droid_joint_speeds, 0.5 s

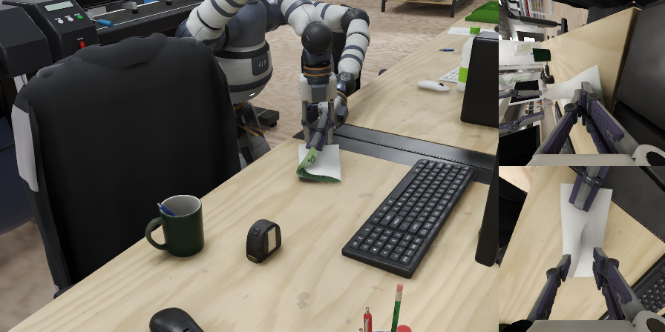R joints 148 -1 -20 85 19 -54 32, 458 -312 92, 3 1 -100, 85 53 3, 38. L joints 101 2 62 81 19 -6 -17, 403 -225 18, 9 -89 -44, -6 44 -90, 0. Torso joints 428. Camera 982 -1301 594, -53 71 -46, 81 58 -4

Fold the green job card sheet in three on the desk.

[-0.56, -0.09, -0.22, -0.83, -0.21, -0.80, 0.39, 0.37, 0.00, 0.00, 0.00, 0.00, 0.00, 0.00, 0.00, 1.00, 0.000]
